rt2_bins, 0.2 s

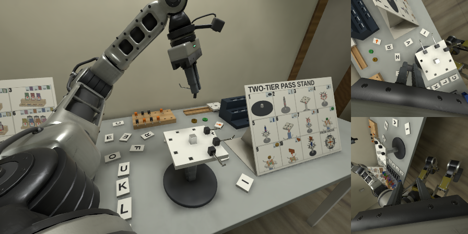R 304 -108 1012, -17 68 -71, 18 -68 -71, 36. L 409 323 1034, 23 -21 -95, -90 -42 -13, 13. Base. Head 48 29. Camera 101 68 1156, 58 65 -49, 74 -67 0

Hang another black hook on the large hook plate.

0 128 128 128 128 128 128 172 115 112 117 127 136 61 255 128 128 128 128 128
